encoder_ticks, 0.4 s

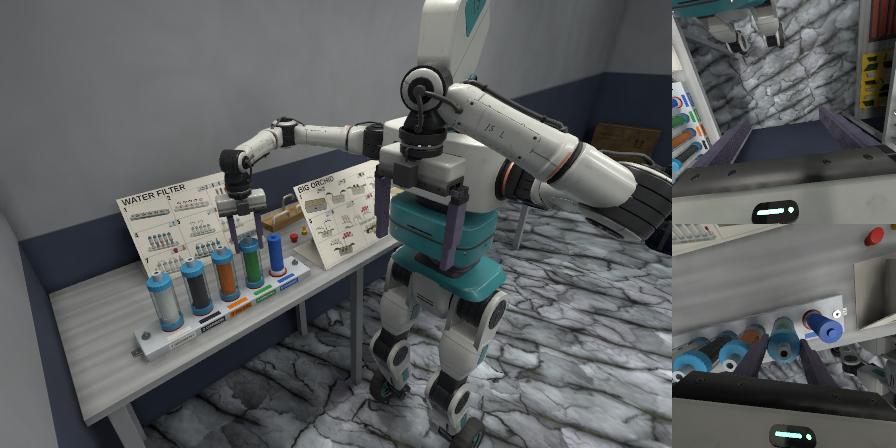R joints 94 64 -94 97 -88 90 145, 464 -360 968, -1 0 -100, -93 37 1, 57. L joints 111 37 -74 98 112 -115 68, 406 170 1186, 0 0 -100, 0 100 0, 128. Torso joints 392. Base. Camera 846 479 1516, -57 -67 -48, -75 66 -2
3119,2771,984,3156,1048,3074,3700,57,3309,2473,1204,3167,3327,745,2826,128,392,0,0,2048

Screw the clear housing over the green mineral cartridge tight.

3116,2772,987,3156,1045,3073,3817,54,3309,2473,1203,3167,3327,745,2825,128,392,0,0,2048
